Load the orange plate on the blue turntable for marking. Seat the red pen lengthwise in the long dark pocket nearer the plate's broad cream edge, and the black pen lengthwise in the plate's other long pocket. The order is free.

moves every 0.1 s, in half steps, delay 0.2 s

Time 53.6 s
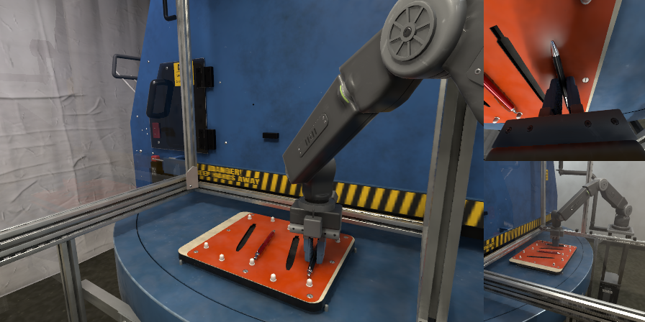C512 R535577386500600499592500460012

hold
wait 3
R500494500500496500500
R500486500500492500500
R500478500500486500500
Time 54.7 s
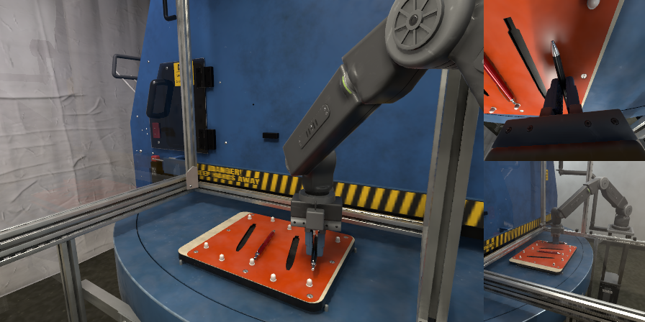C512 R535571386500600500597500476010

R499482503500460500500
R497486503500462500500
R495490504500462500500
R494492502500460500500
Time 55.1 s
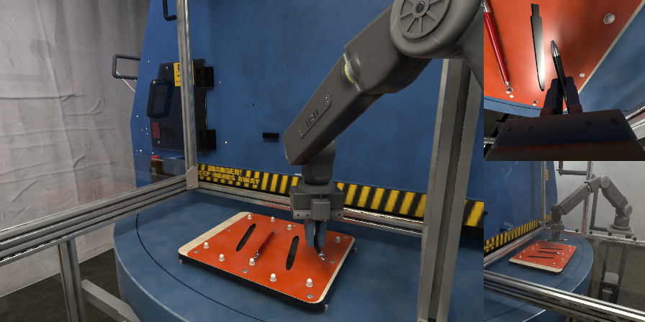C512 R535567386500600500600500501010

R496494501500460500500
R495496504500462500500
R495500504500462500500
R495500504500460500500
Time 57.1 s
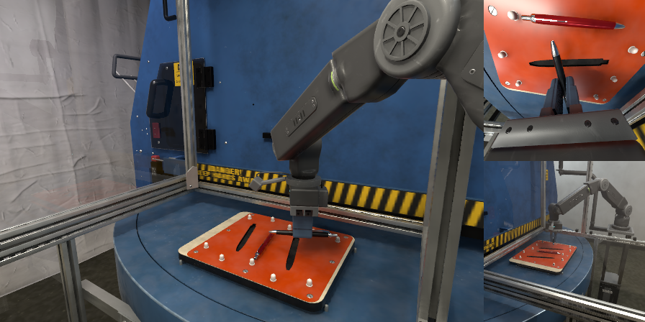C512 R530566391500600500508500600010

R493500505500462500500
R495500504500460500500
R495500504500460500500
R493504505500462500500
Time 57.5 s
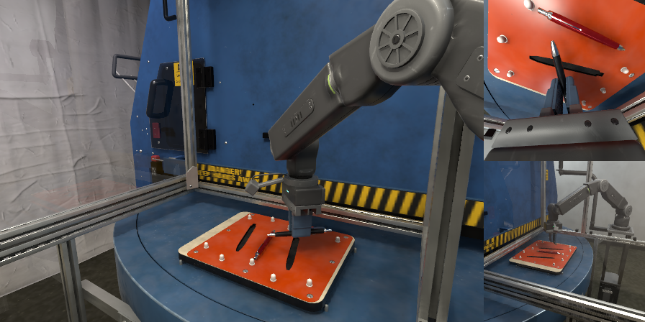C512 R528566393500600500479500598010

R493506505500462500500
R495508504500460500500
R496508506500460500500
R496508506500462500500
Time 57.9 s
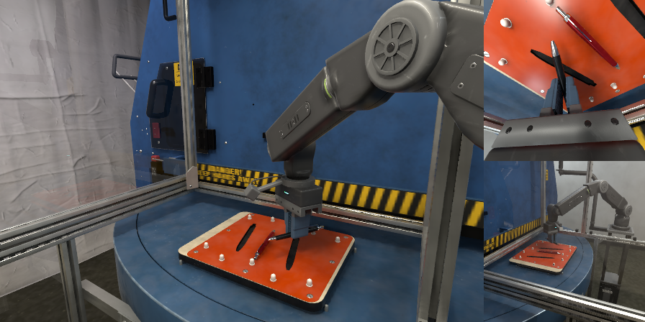C512 R527567393500600500452500588010

R495508504500462500500
R497510503500460500500
R497512503500460500500
R499514503500462500500
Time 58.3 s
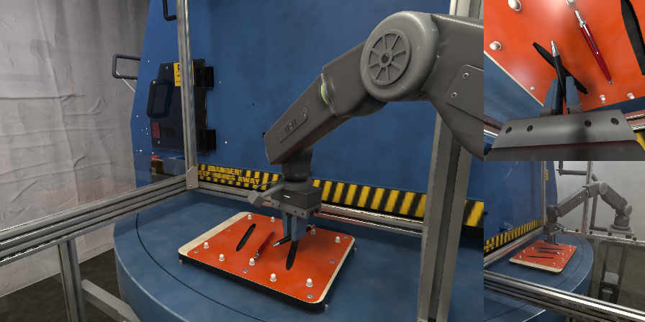C512 R526569394500600500432500573010

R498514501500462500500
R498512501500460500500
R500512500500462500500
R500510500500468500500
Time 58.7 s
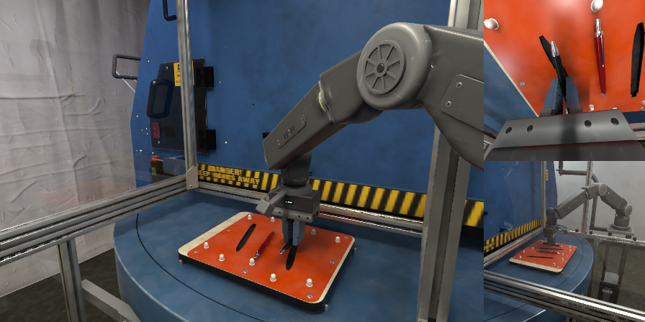C512 R526571395500600500414500550010

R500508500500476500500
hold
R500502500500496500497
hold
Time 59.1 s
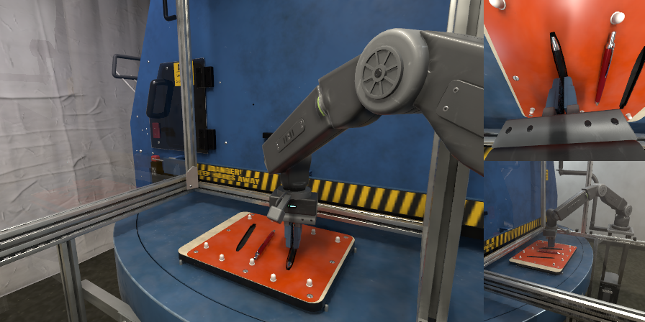C512 R526573395500600500405500531005

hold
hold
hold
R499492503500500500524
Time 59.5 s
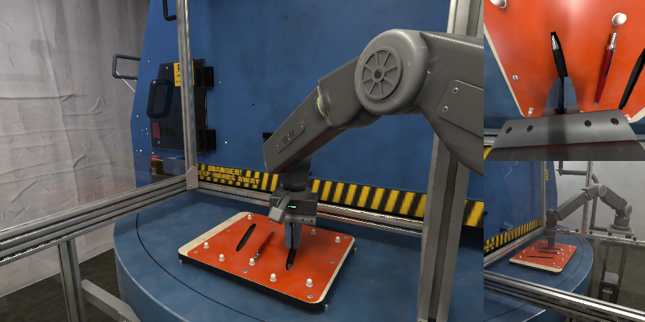C512 R526573395500600500405500530000

R494484507500502500500
R486480512
R479482517500504500500
R471488525500506500500
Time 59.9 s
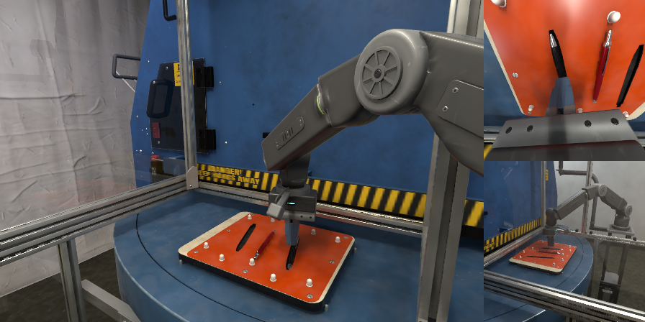C512 R525571396500600500405500531003

R464492529500508500500
R464498529500508500500
R468500528500508500500
R473506524500506500500
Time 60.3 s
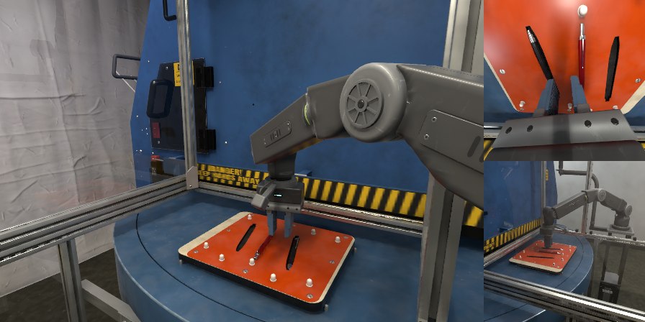C512 R518569401500600500406500535024

R478514515501504502500
R487520510
R493522505500502500500
R499520503
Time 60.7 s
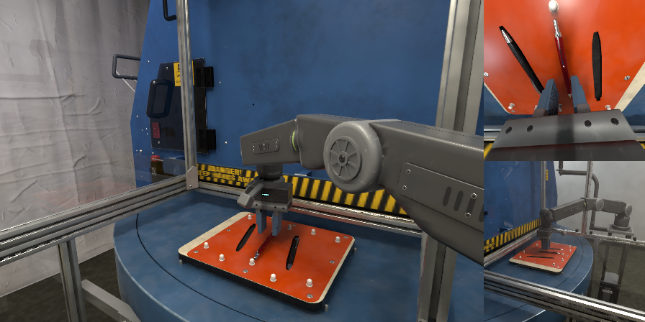C512 R513571405500600500408500539024

R500514500
hold
R500502500
hold
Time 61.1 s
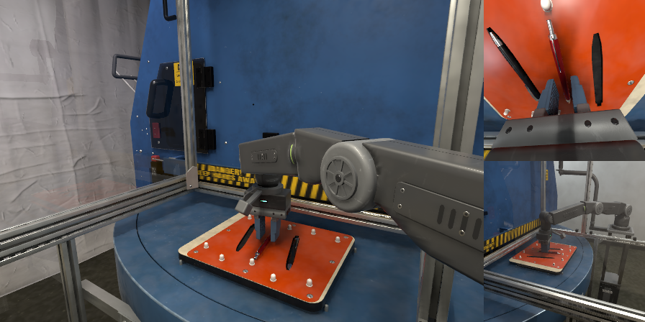C512 R513574405500600500408500540024

hold
R500502500500500500496
R500506500
R500508500
R500508500
R500508500
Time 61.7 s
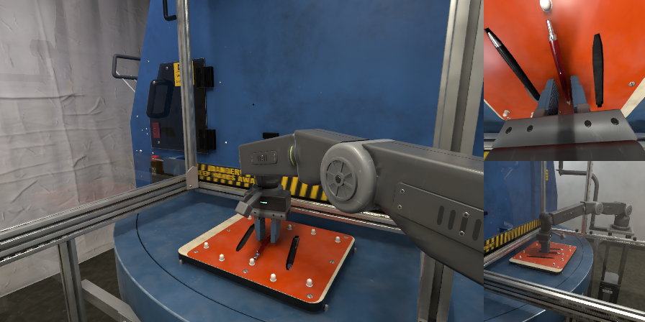C512 R513575405500600500408500540024

R500508500
hold
R500504500
hold
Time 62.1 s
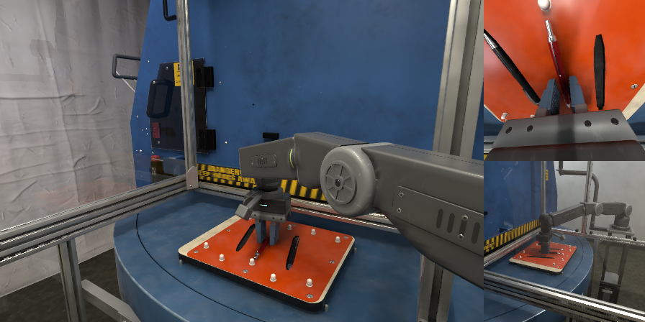C512 R513577405500600500408500540020

hold
R500502500
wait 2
R500502500
hold
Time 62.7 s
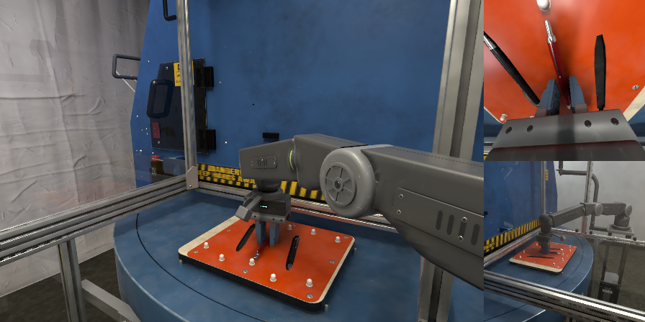C512 R513577405500600500408500540020

R500500500
hold
hold
hold
hold
hold
R500500500500500500488
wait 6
R500500500500500500497
hold
hold
R500494500
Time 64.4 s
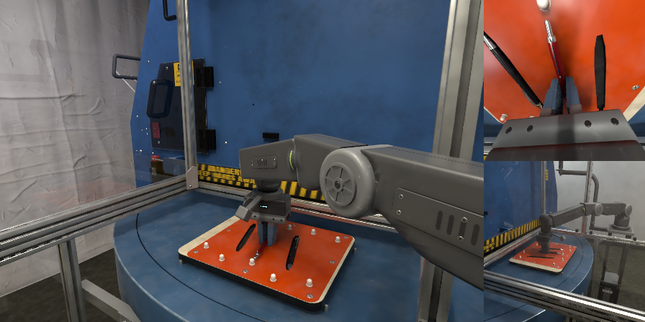C512 R513577405500600500408500540010

R500486500
R500478500500504500500
R500478500500508500500
R498478501500516500500
R498478501500524500500
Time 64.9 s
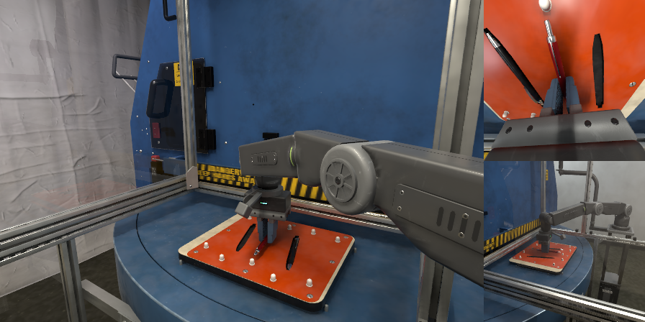C512 R513575405500600500409500541010

R498482501501532502500
R498488501501536502500
R498496501500536500500
R498498501500530500500
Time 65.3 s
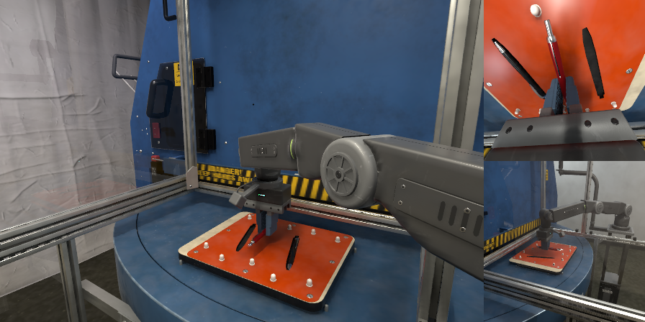C512 R512570405500600500416500555010

R498500501500518500500
R500500500
hold
hold
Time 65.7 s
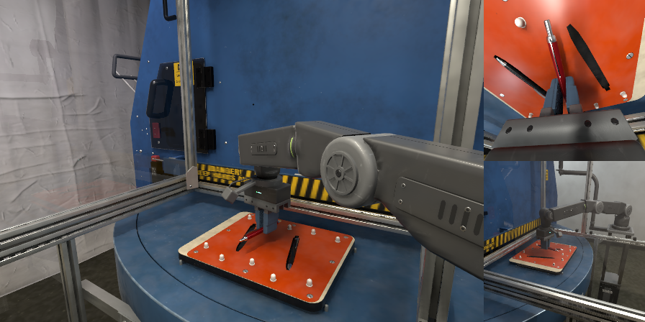C512 R512570406499600500430499572010

hold
R498500501501512502500
R496500501501526502500
R496500501501536502500
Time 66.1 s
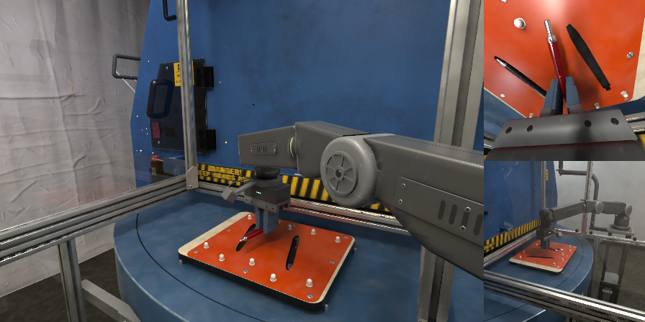C512 R512570406499600500431499572010

R494500500501538502500
R494500500501538504500
R492500501501538504500
R493498503500538504500
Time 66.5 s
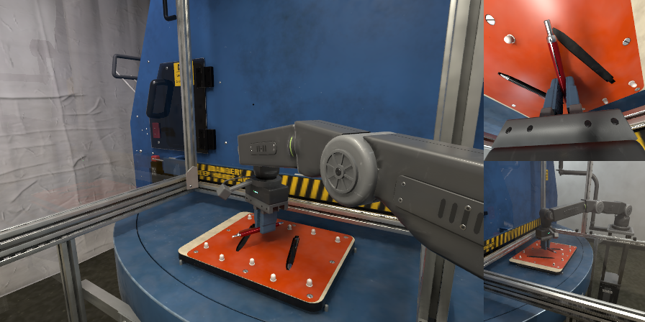C512 R511570406498600501451498587010

R493498503500538504500
R493498503500538504500
R492498501500540504500
R490500502500540504500
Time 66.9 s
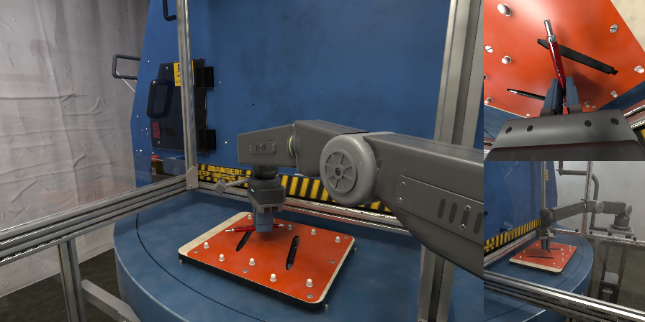C512 R510570406495600502477497597010

R490500502501538504500
R493500503500538504500
R493498503500538504500
R493500503500538504500
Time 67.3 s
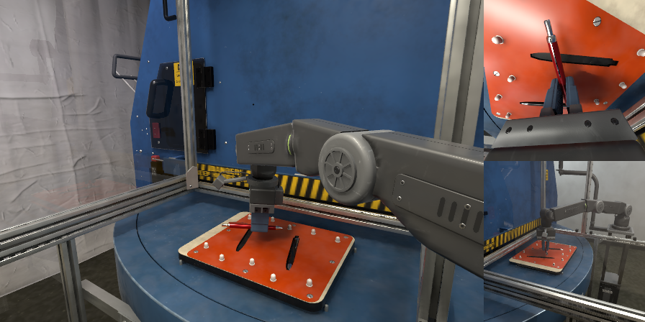C512 R507569407493600504509496599010

R492500501500538506500
R492500501499538507500
R490498502498538505500
R490500502498538505500
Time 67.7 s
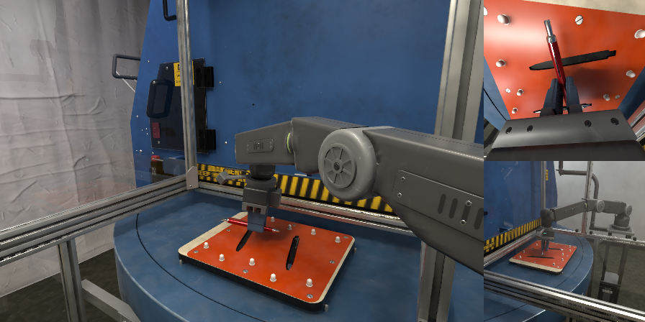C512 R506569407490599506537498593010

R491498504498538505500
R493498503499538507500
R493500503499538507500
R493498503498538505500
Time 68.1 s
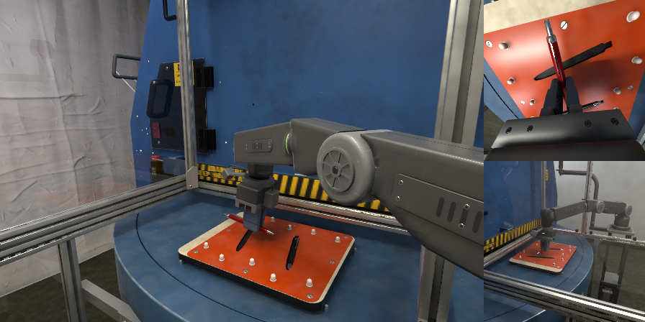C512 R504569408488599508561501579010

R492498501496538506500
R492498501497538508500
R493498503497538508500
R491498504496538506500
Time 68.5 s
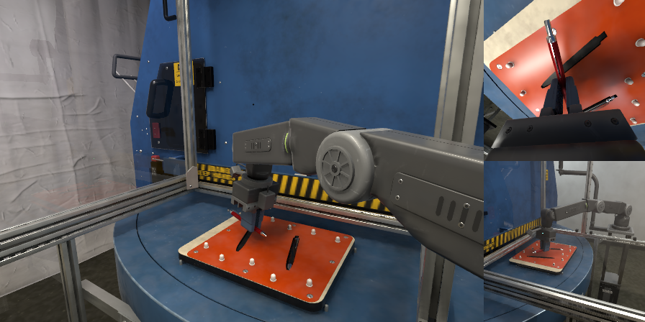C512 R502569408486599509581506559010

R492500501496538506500
R492502501496538506500
R494504502496538506500
R494508502496536506500
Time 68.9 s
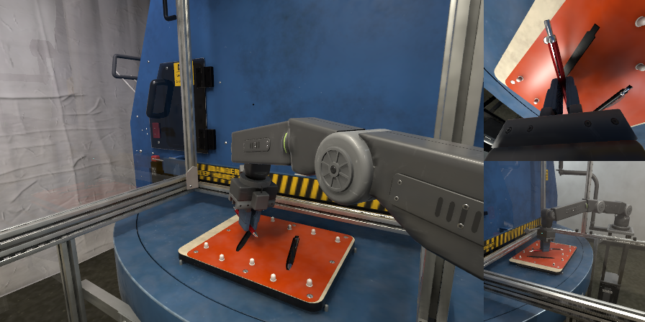C512 R501569408484598510592511537010

R496506501494536507500
R496506501494538507500
R498508501494538507500
R498510501494538507500
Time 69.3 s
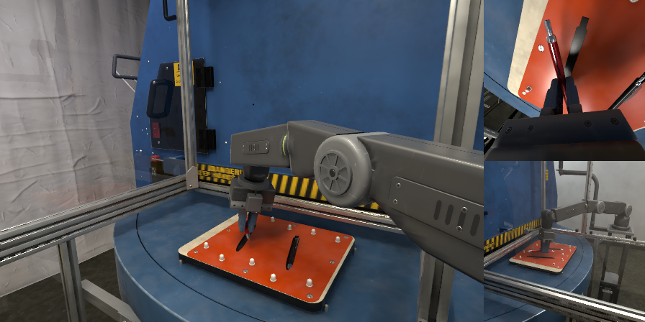C512 R500570409483598511598516511010

R498512501493536505500
R498512501495532504500
R498512501497526503500
R498508501499516503500
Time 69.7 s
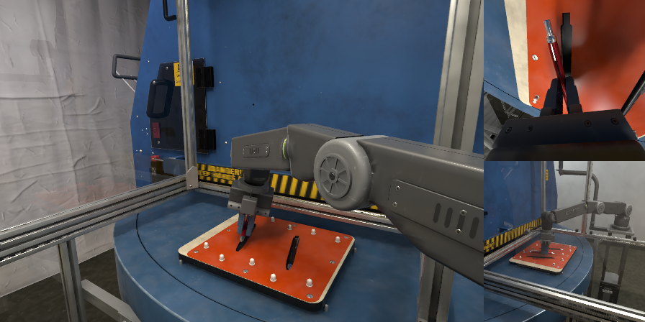C512 R499572409482598511597520483010

R498506501498510501500
R500504500
hold
hold
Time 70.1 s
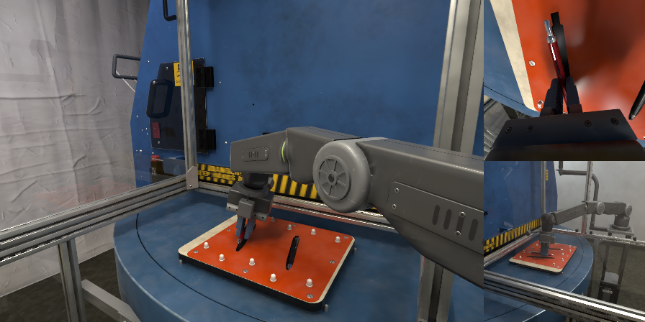C512 R499574409482598512594521472010

hold
R500500500
R500504500
R500506500498500501500
R501508502
R501508502
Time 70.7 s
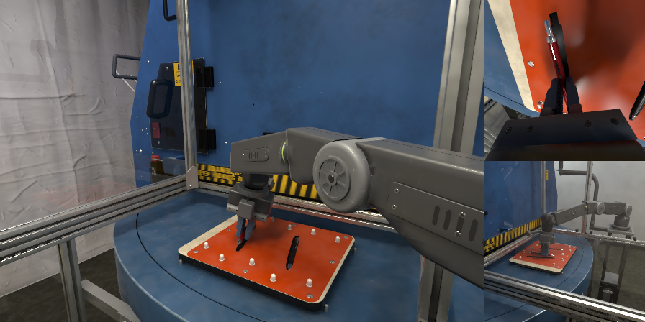C512 R499574409482598512594521472010

R500506500
R500502500
hold
hold
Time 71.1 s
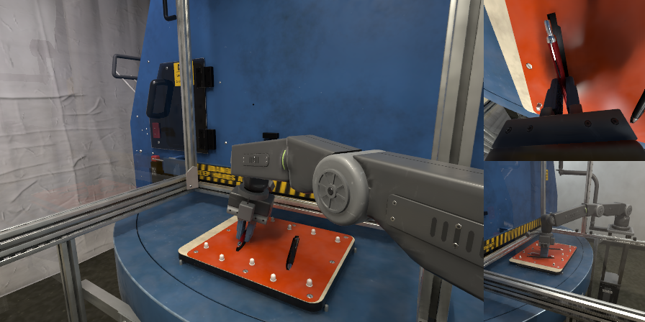C512 R499576409482598511594521472010

R500502500500500500508
hold
R500500500
hold
hold
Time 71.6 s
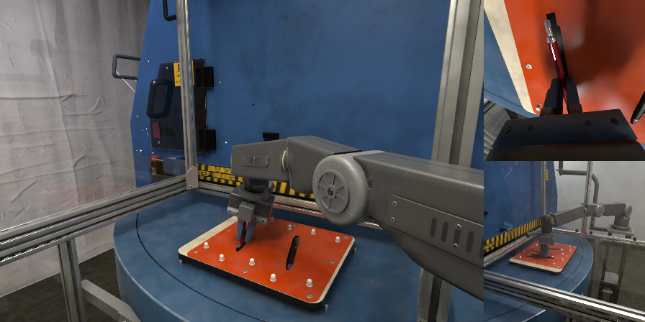C512 R499576409482598511594521472013

hold
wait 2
R500496500
R501490497
R503482497
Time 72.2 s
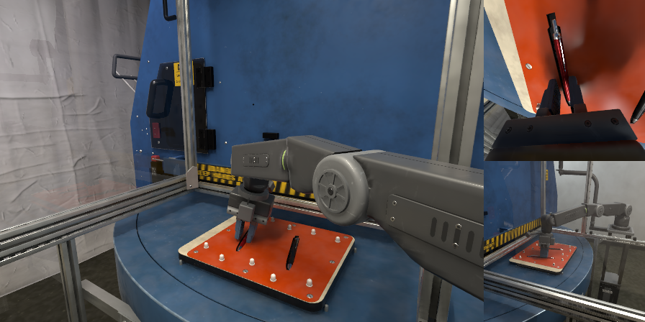C512 R499576409482598511594521472018

R505472496500500500540
R509464494500500500540
R513454488499500498540
R516446481497500499540
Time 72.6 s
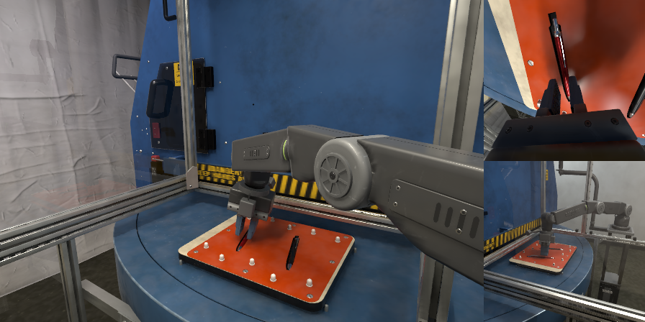C512 R500572409482598511594521472018

R518438475497500497540
R523434467499500496540
R527432459498500494540
R531432453495500493540
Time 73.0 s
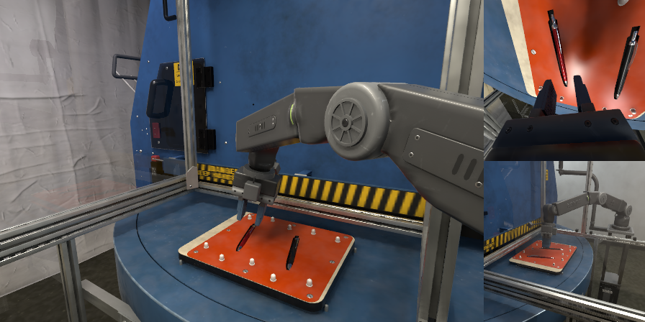C512 R503561405483598510594520471037

R532434446495500493539
R534436439494500491500
R533438433494500491500
R534442428494500490500
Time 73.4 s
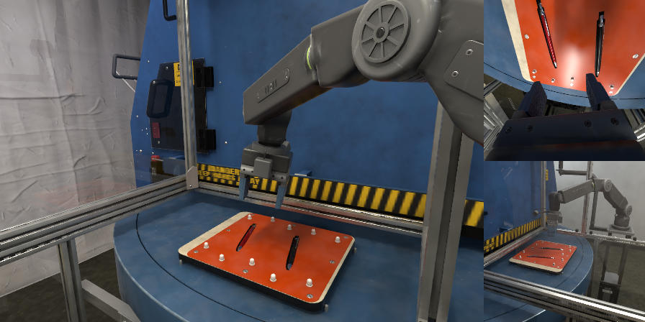C512 R510546394487599508595514471077

R535446427494500490500
R534454430494500490500
R531462438494502491500
R525472449494502491500
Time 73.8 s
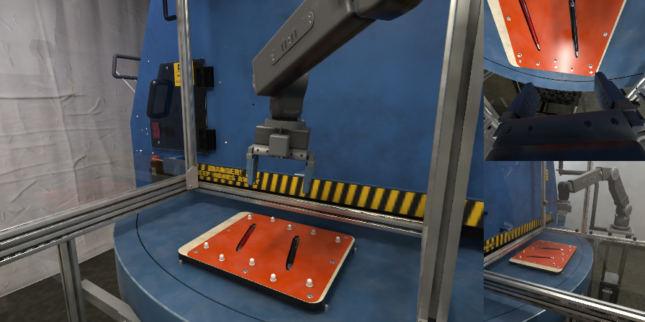C512 R517535381493600505595508471094

R520478459495500493500
R515486472
R508492484497500497500
R503496492
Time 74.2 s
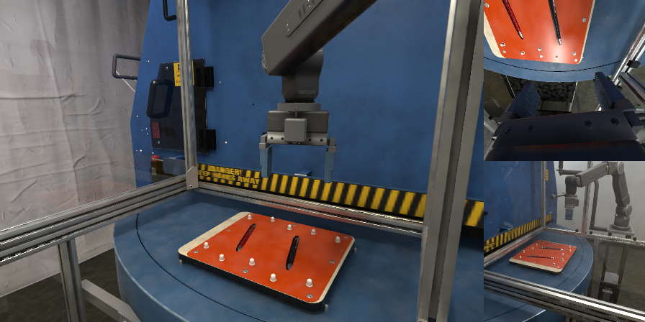C512 R522528370499600502595501470094

R501498497
hold
hold
hold
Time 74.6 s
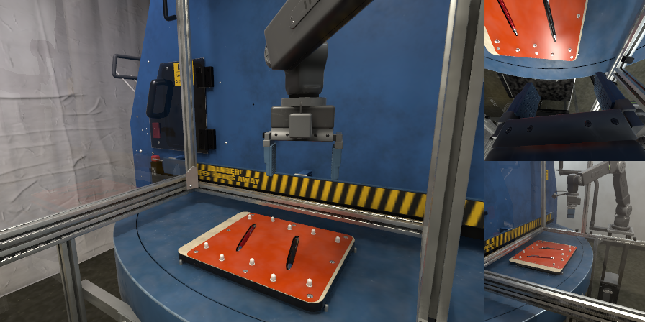C512 R524527368500600500595500470094

hold
hold
hold
hold
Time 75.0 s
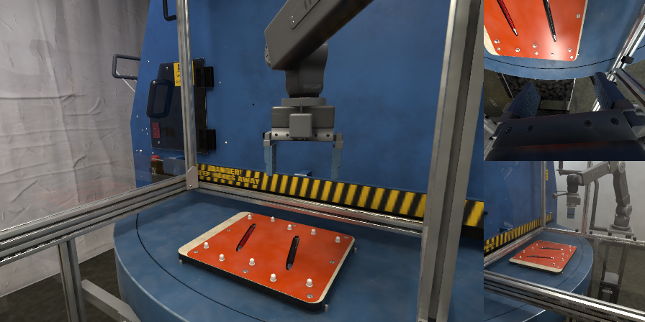C512 R524527368500600500595500470094

hold
hold
hold
hold
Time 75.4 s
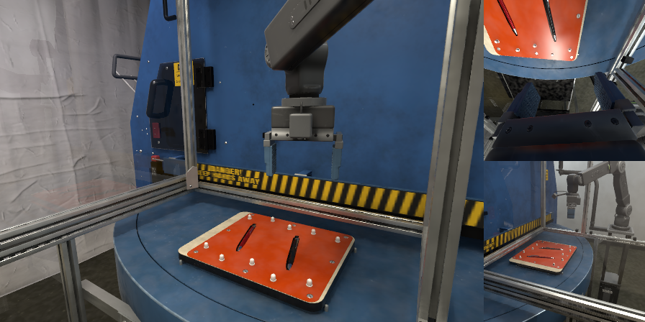C512 R524527368500600500595500470094

done
